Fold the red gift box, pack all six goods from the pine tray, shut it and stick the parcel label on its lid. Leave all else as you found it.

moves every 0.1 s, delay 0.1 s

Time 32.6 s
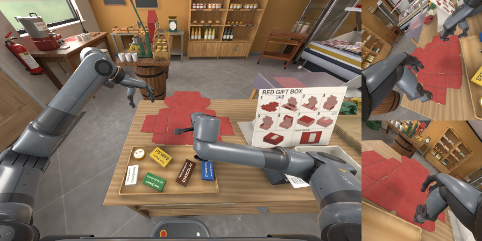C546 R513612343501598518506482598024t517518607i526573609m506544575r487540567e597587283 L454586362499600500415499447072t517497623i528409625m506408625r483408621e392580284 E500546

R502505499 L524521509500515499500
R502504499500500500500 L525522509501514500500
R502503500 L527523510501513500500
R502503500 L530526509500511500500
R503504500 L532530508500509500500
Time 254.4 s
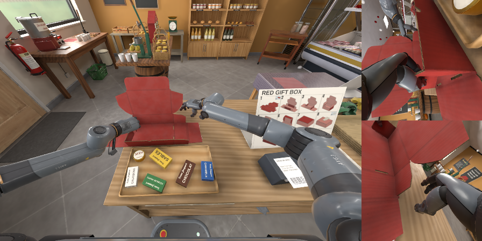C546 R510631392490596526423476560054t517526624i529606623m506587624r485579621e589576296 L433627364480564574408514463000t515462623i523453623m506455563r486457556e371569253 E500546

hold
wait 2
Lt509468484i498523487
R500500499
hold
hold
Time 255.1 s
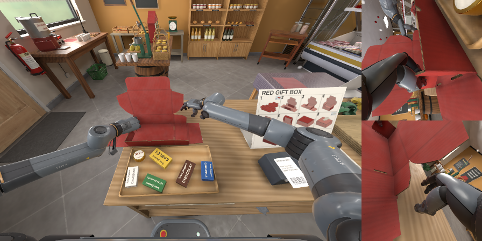C546 R511631392490596526424476560054t517526624i529606623m506587624r485579621e589576296 L433627364480564574408514463000t515462623i524453624m506455563r486457556e372569253 E500546

hold
L501502500
L501504500
L500505500
L500505500
R500500501 L500506501
hold
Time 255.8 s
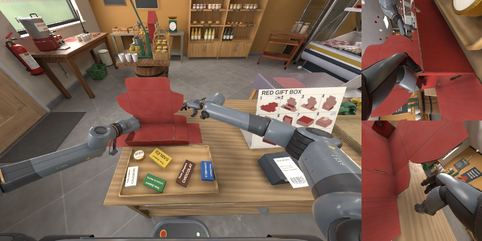C546 R511631392490596526424476560054t517526624i529606623m506587624r485579621e589576297 L433627364480564574408514463000t515462623i524452624m506455563r486457556e371569254 E500546

L499506501
L499507501
hold
hold
Lt510469484i498524486
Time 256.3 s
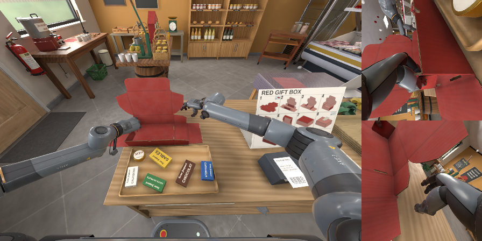C546 R511631392490596526424476560054t517526624i529606623m506587624r485579621e589576297 L433628364480565574408514463000t515462623i524452624m506455563r486457556e371569254 E500546

hold
L499507501
hold
hold
R500501495498502502500
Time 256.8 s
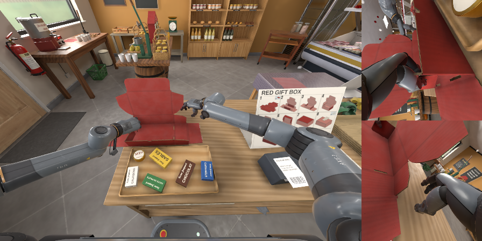C546 R511631392490596526424476560054t517526624i529606623m506587624r485579621e589576297 L433628364480565574408514463000t516462623i524452624m506455563r486457556e371569254 E500546

R501501489496504504500
R501501484495505505500e512503490
R501501481494506505500e514504488
R501502480494507506500e513507487
R501502480494507506500
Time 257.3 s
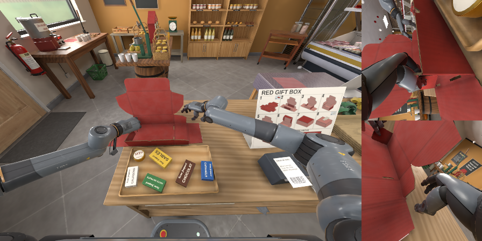C546 R511630384484597519431475568054t517526624i529606623m506587624r485579621e594577292 L433627364480565574408514463000t516462623i524452624m506455563r486457556e371569254 E500546

R501501481494506506500
R501502483494506506500
R500502487495505504500
R501502490496503503500
R500501495
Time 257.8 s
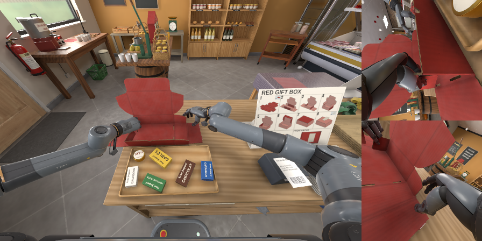C546 R512631374476596512442476578054t517526624i529606623m506587624r485579621e599581285 L433627364480565574408514463000t516462623i524452624m506455563r486457556e371569254 E500546

hold
hold
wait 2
R499501502
R499502502
hold
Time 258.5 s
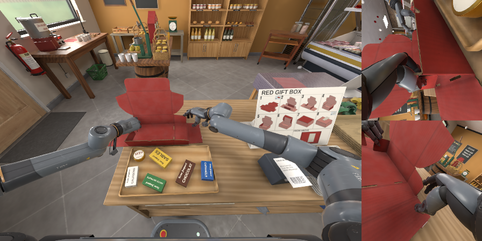C546 R512631373475596511443476578054t517526624i529606623m506587624r485579621e600582284 L433627364480565574408514463000t516462623i524452624m506455563r486457556e371569254 E500546

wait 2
R499501500
R499500498500501500500
R499500496
R499501495
R499501495 Lt510468484
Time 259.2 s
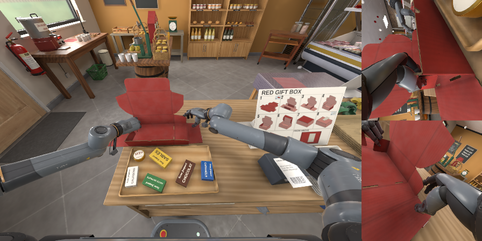C546 R512631372475596512444476579054t517526624i529606623m506587624r485579621e601583283 L433627364480565574408514463000t516462623i524452624m506455563r486457556e371569254 E500546

R499500496500501500500
R498501496
R498501496
R498501496499501500500
R498501496
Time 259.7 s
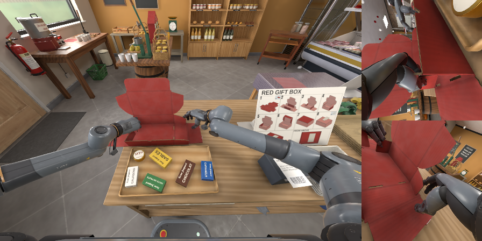C546 R511631369475596512444475579054t517526624i529606623m506587624r485579621e601584281 L433627364480565574408514463000t516462623i524452624m506455563r486457556e371569254 E500546

R497500495
R498500495500501500500
R498501495
R497501495500500499500
R496500496501500499500
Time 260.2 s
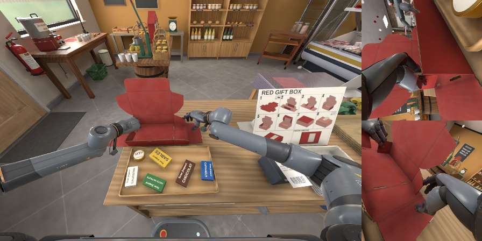C546 R511631366475596512446476581054t517526624i529607623m506587624r485579621e602585279 L433628364480565573408514463000t516462623i524452624m506455563r486457556e371569254 E500546

R496501496501501499500
R496501496
R496500496500500499500
R496500496501500498500
R496500497
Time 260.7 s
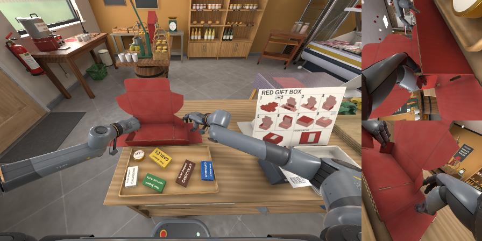C546 R509631363477596514446476581054t517526624i529606623m506587624r485579621e602588278 L433628364480565573408514463000t516462623i524452624m506455563r486457556e371569254 E500546

R497500498
hold
R499501500
hold
hold
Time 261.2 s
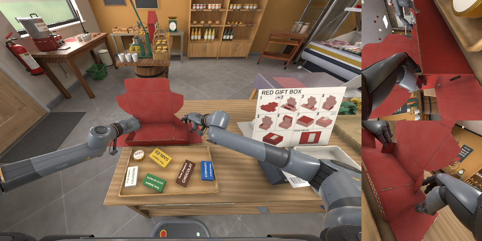C546 R508630362478596514446476581054t517526624i529606623m506587624r485579621e602588278 L433628364480565573408514463000t516462623i524452624m506455563r486457556e371569254 E500546

R496501498500500499500
R493500495501501497500
R489500493501501496500
R486500491501501496500
R485500492501501496500
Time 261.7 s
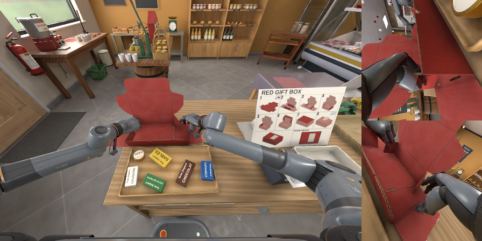C546 R505630359482597516447477581054t517526624i529606623m506587624r485579621e600590278 L433628364480565574408514463000t516462623i524452624m506455563r486457556e371569254 E500546

R484500493501502496500
R483500495501502496500
R482500496501502496500
R483500498501503496500 Lt511468483i498523486
R483501500501503496500
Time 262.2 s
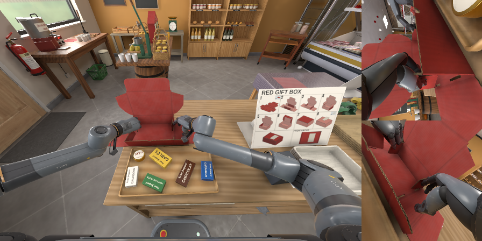C546 R496630356490598519449479583054t517526624i529605623m506587624r485579621e593595281 L433627364480565574408514463000t516462623i524452624m506455563r486457556e371569254 E500546

R482501503502502497500e484502511
R482501504502502497500
R484501506502502497500
R486501506502502497500
R490501505501502497500
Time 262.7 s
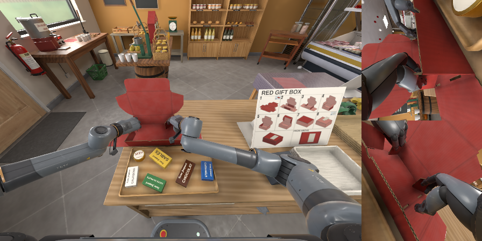C546 R488630357497597522451479585054t517526624i529605623m506587624r485579621e584597286 L433628364480565574408514463000t517461623i524451624m506455563r486457556e371569254 E500546

R492500505501501498500
hold
hold
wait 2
R499501501
R498501502
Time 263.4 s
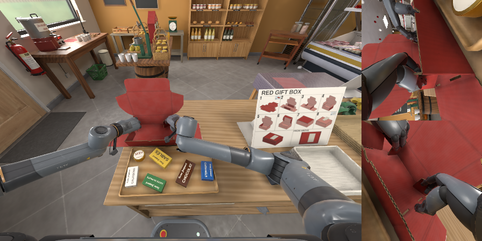C546 R485630359499597524452479585054t517526624i529605623m506587624r485579621e580597288 L433628364480565574408514463000t517461622i524451624m506455563r486457556e371569254 E500546

R497501504500501499500
R497501505
R497501505
R496501505 L499507501
R496501505500501499500
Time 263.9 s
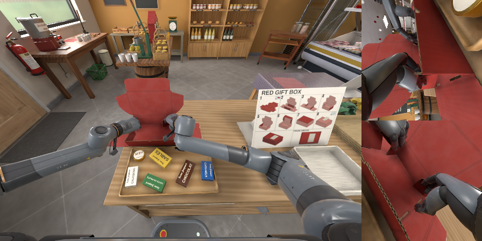C546 R484630360501597524453479586053t517526624i529605623m506587624r485579621e578597290 L433628364480565574408514463000t517461622i524451624m506455563r486457556e371569254 E500546

R495501505
R495501505501501499500
R496501504501501499500
R496500504500501499500
R496500504500501499500
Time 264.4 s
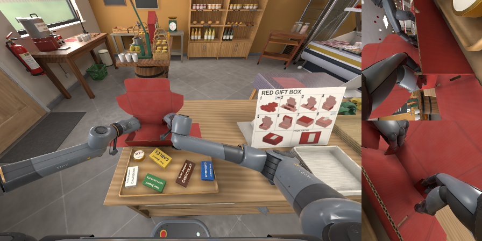C546 R482630362503597525454479586053t517526624i529605623m506587624r485579621e575597291 L433628364480565574408514463000t517461622i524451624m506455563r486457556e371569254 E500546

hold
R499501502
hold
hold
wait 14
R501495499
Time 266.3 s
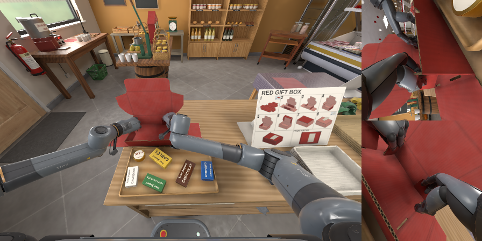C546 R482630363503597525454479587053t517526624i529605623m506587624r485579621e574597292 L433628364480565574408514463000t517461622i524451624m506455563r486457556e371569254 E500546

R502488495
R502483493500498499500
R503480493500494498500
R502479495499490496500
R502481496499487495500
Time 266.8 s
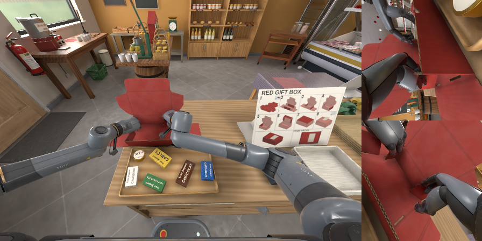C546 R483623360504597525450480584054t517526624i529605623m506587624r485579621e577595292 L433628364480565574408514463000t517461622i524451624m506455563r486457556e371569254 E500546

R502484497499485494500e512479508
R502486498499485494500
R501492501499485494500
R500498503499485494500
R500501504499486494500
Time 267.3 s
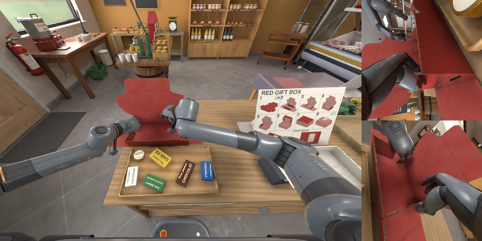C546 R484614358507596526427487568054t517526624i529606623m506587624r485579621e582585296 L433628364480565574408514463000t517461622i524451624m506455563r486457556e371569254 E500546

R500501504500486495500
R500500504500485495500
R501500504500485494500
R501500504500486494500
R500500504500486494500
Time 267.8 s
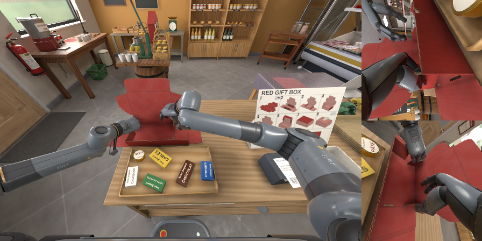C546 R485614359510595528410496544054t517526624i529606623m506587624r485579621e583578299 L433628364480565574408514463000t517461622i524451624m506455563r486457556e371569254 E500546

R500500504500485494500
R500501503500485494500
R500500503500485494500
R501500504500486494500
R501500503500487495500
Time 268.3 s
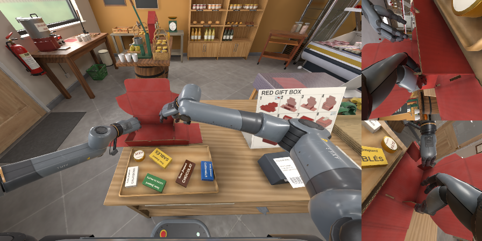C546 R485614360513594533402507517054t517526624i529606623m506587624r485579621e582571302 L433628364480565574408514463000t517461622i524451624m506455563r486457556e371569254 E500546

R501500503500488495500
R501501503500490496500
R500501503500493497500
R499501502500496498500
hold
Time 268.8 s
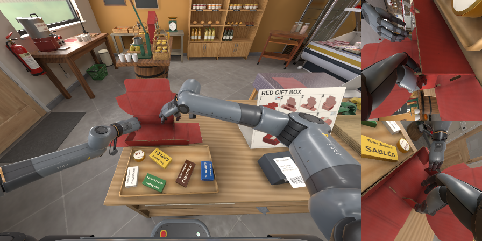C546 R486614362513592536401515497054t517526624i529606623m506587624r485579621e580568304 L433628364480565574408514463000t517461622i524451624m506455563r486457556e371569254 E500546

hold
R499504503
R499509504
R498514504
R498516503
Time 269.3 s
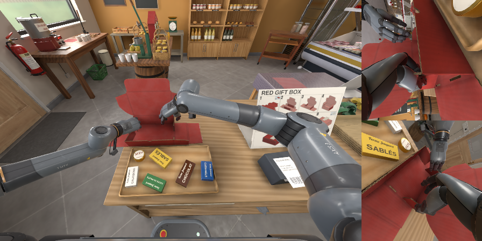C546 R486616362514592536401516496054t517526624i529606623m506587624r485579621e580568304 L433628364480565574408514463000t517461622i524451624m506455563r486457556e371569254 E500546

R498516503
R497516504e497504500
R497517503e497504500
R497516503
R497516503
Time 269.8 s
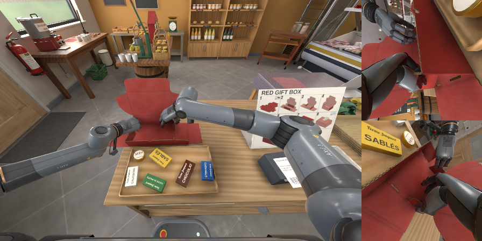C546 R485624363514592536401516496054t517526624i529606623m506587624r485579621e578571304 L433628364480565574408514463000t517461622i524451624m506455563r486457556e371569254 E500546

R496516503
R494514502
R492511501
R492508501
R494506501
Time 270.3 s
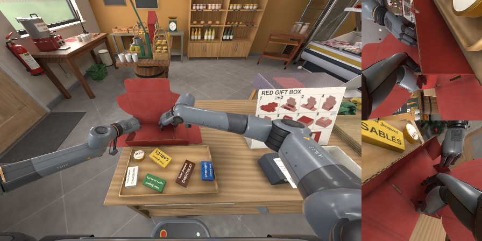C546 R482632364514592536401516496054t517526624i529606623m506587624r485579621e574575304 L433628364480565574408514463000t517461622i524451624m506455563r486457556e371569254 E500546

R496504501 Lt509469484i498524487
hold
hold
R500501501
Li498526485
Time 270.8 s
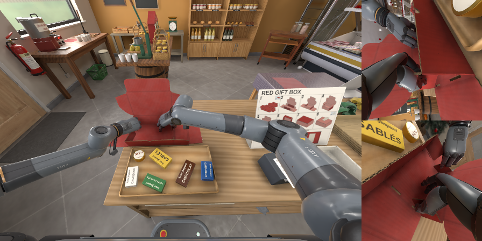C546 R481633364514592536401516496054t517526624i529606623m506587624r485579621e573576304 L433628364480565574408514463000t517460622i524450625m506455563r486457556e371569254 E500546

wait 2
R499502501
R499505501
R500507501
R500507501
R500508501 L499507501
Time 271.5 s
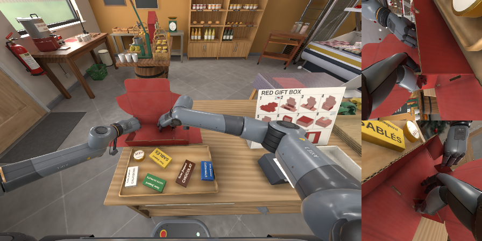C546 R481634364513592536401515496054t517526624i529606623m506587624r485579621e573576304 L433628364480565574408514463000t517460622i524450624m506455563r486457556e371569254 E500546

R500508501 L499508501
R500508501
hold
R500508501
hold
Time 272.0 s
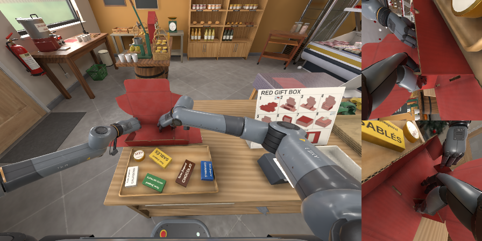C546 R480634365511593536401514496054t517526624i529605623m506587624r485579621e573577304 L433628364480565574408514463000t517460622i524450624m506455563r486457556e371569255 E500546

R500509501
hold
hold
R500508501 L498507503
L498507503
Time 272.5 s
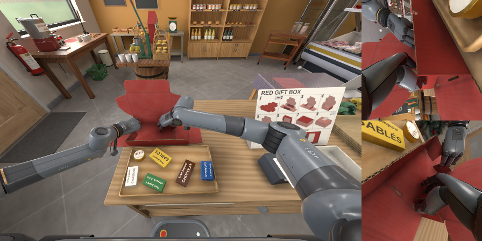C546 R481634365511593536401514496054t517526624i529605623m506587624r485579621e573577304 L433629364480564574408514464000t517460622i524450624m506455563r486457556e372571254 E500546

L498508503
hold
hold
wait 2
L497506504
R499509501 L497505505
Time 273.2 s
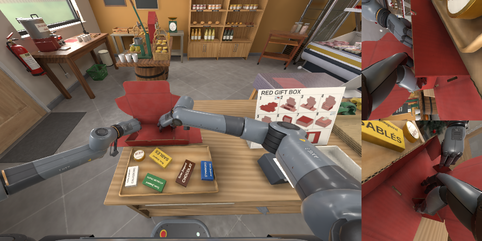C546 R481634365511593536401514496054t517526624i529605623m506587624r485579621e573577304 L433629364481564575408514464000t517460622i524450625m506455563r486457556e372572254 E500546

L497504505
R500509501 L497503505
L498502505
hold
L498503504
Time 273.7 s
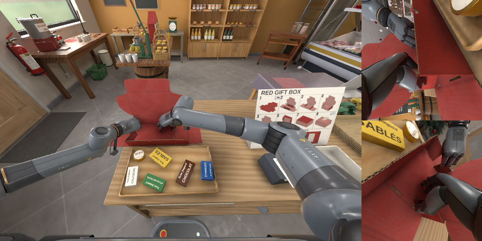C546 R480634365511593536401514496054t517526624i529605623m506587624r485579621e573577304 L433628365481564574408514464000t517460622i524450624m506455563r486457556e372571254 E500546

hold
L498504503
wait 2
Rt500507500m500491501
Rt500514499m500494502
Rm500487498
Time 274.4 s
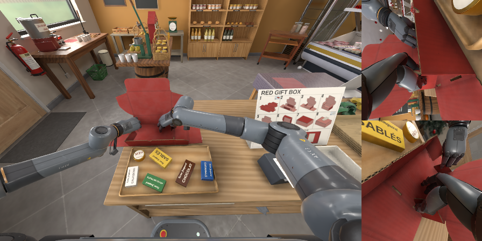C546 R480634365511593536401513496048t517529624i529605623m506582625r485579621e573577304 L433628365480564574408514464000t517460622i524450624m506455563r486457556e372570254 E500546

Rt500508499m500487497
Rt500502500m500488497
Rm500488496
Rm500488495
Rm500489495
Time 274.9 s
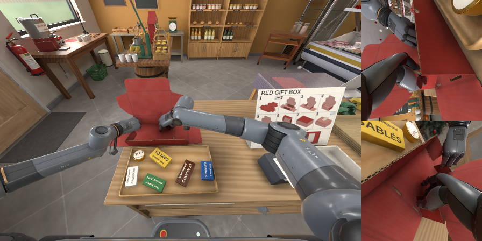C546 R480634365511593536401513496030t517538624i529605623m506564621r485579621e573577304 L433628365480564574408514464000t517460622i524450624m506455563r486457556e372570254 E500546

Rm500490495
Rm500490495
Rm500491495
Rt500502499m500491495
Rt500505498m500491495
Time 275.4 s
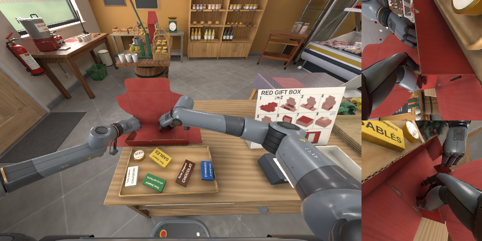C546 R480634365511593536401513496024t517537624i529605623m506550615r485579621e573577304 L433628365481564574408514464000t517460622i524450624m506455563r486457556e372570254 E500546

Rm500491494
Rt499508497m500491493 Lt508470484
Rt499511496m500491492
Rt499513496
hold
hold
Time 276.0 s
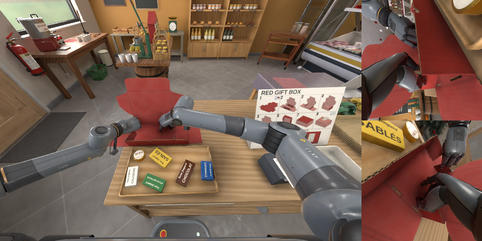C546 R480634365511593536401513496024t517536624i529605624m506549614r485579621e573577304 L433628365480564574408514464000t517460622i524451624m506455563r486457556e372570254 E500546

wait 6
R500510501
hold
hold
L499502502
hold
hold
hold
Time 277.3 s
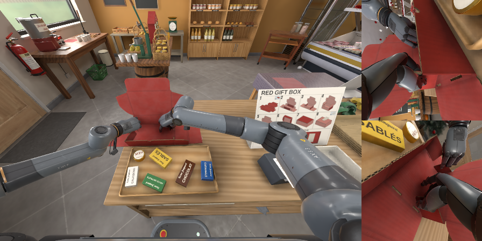C546 R480634365511593536401513495024t517536624i529605624m506549614r485579621e573577304 L433628365480564574408514464000t517460622i524451624m506455563r486457556e372570254 E500546

L499502502
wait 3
Lt506477490i499520490
Lt502492497i499507497
Lt500501500i500499500
Lt500501500i500499500
Lt500501500i500498500
Lt501501500i500498500
Lt501505500i501493500m500500502r500501502
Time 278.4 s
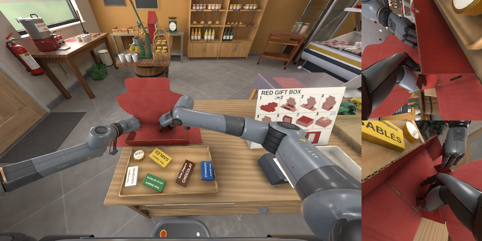C546 R480634365511593536401513495024t517536624i529605624m506549614r485579621e573577304 L433628365480564574408514464000t516463623i524448625m506455563r486457556e372570254 E500546

R500509500 Lt501513500i501486500m500501506r500501505
Lt501520500i502483500m500502507r500503506
Lt501523499i502484500m500501507r500502506
Lt501519499m500500506r500501505
Lt500512499r500500504
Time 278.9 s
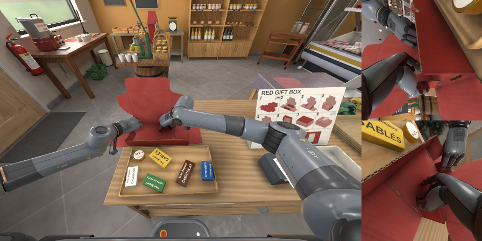C546 R480634364511593536401513495024t517536624i529605624m506549614r485579621e573577304 L433628365480564574408514464022t517482623i526431625m506457570r487460562e372570254 E500546

hold
L500501501t499501500
L500500501t499498501m500500501
L498496501t499495501
L497490501t500492501
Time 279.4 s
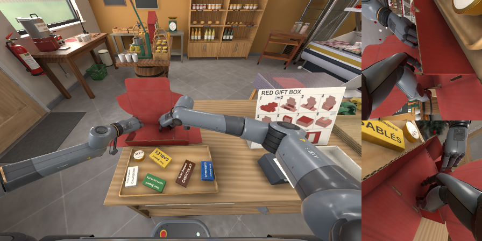C546 R480634364511593536401514495024t517536624i529605624m506549614r485579621e573577304 L433628364480564574408514464035t517493622i526426625m506456574r487460566e371570254 E500546

L496483501t500491501
L496477501
L494474500
L492475497t500497500
L489479494498500498500
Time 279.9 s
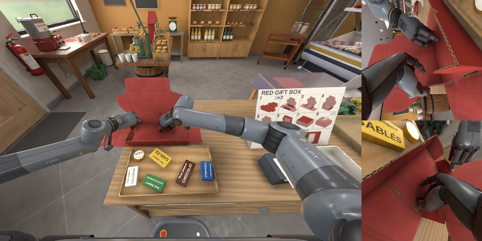C546 R480634364511593536401514495024t517536624i529605624m506549614r485579621e573577304 L431617364480564574408514464025t517483624i526426625m506457575r487460566e370559253 E500546

L486486491495500495500
L482493489494500493500
L478498487493500491500
L476499487492500490500
L476498487491500490500
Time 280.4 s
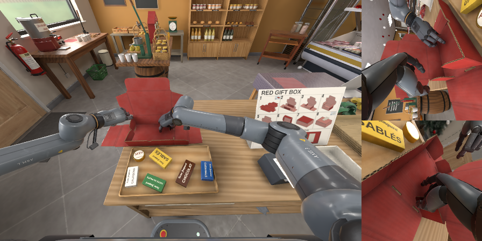C546 R480634364511593536401513495024t517536624i529605624m506549614r485579621e573577304 L423610358487572568410520462024t517481624i526426625m506457575r487460566e368552244 E500546

L476498486491499491500
L477498485492499491500
L477498486492500491500
L476498486492500491500
L476499486492499490500
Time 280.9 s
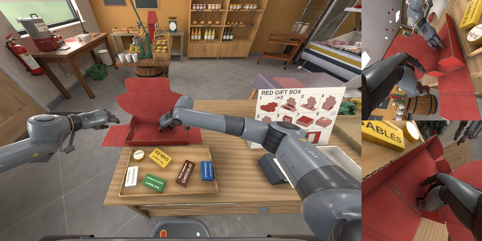C546 R480634364511593536401514495024t517536624i529605624m506549614r485579621e573577304 L410608348503584555415530458024t517481624i526426625m506457575r487460566e368548232 E500546

L477501485493498490500
L480505484495496489500
L482510483496494488500
L484511482497493488500
L484512480498493488500
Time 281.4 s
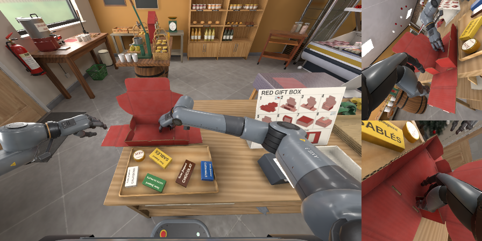C546 R480634364511593536401514495024t517536624i529605624m506549614r485579621e573577304 L400609339516587547424541450024t517481624i526426625m506457575r487460566e368552224 E500546

L484513480498493488500
L484514481498493488500
L484512483498493489500
L486510485498494490500
L489508488498495492500
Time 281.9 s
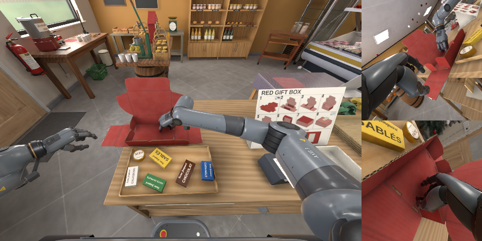C546 R480634364511593536401514495024t517536624i529605624m506549614r485579621e573577304 L392615327529583547443555439024t517481624i526426625m506457575r487460566e372561211 E500546

L492507492499496494500
L496504496499498496500
hold
L499501502
hold
